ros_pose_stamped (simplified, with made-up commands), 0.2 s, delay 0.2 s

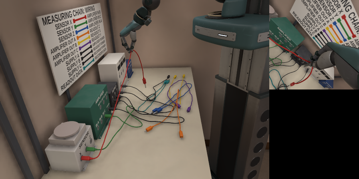R 361 -262 313, -8 -12 -99, 85 -52 0, 0, tips 14 43 124, 24 49 125, 6 47 125. Base. Camera 659 647 567, -28 -85 -44, -93 35 -9
pose: {position: {x: 0.3614, y: -0.2616, z: 0.3127}, orientation: {x: 0.869, y: 0.489, z: -0.063, w: 0.033}}
gripper: {position: 0.0000}
thumb: {thumb_x: 0.0145, thumb_y: 0.0432, thumb_z: 0.1242}
index: {index_x: 0.0243, index_y: 0.0491, index_z: 0.1253}
middle: {middle_x: 0.0063, middle_y: 0.0469, middle_z: 0.1253}
base: {forward: 0.0000, left: 0.0000, turn_left: 0.000}

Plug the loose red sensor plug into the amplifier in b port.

pose: {position: {x: 0.3613, y: -0.2618, z: 0.3127}, orientation: {x: 0.869, y: 0.490, z: -0.061, w: 0.033}}
thumb: {thumb_x: 0.0202, thumb_y: 0.0805, thumb_z: 0.1027}
index: {index_x: 0.0175, index_y: 0.0305, index_z: 0.1162}
middle: {middle_x: 0.0036, middle_y: 0.0283, middle_z: 0.1133}
base: {forward: 0.0001, left: 0.0000, turn_left: 0.000}
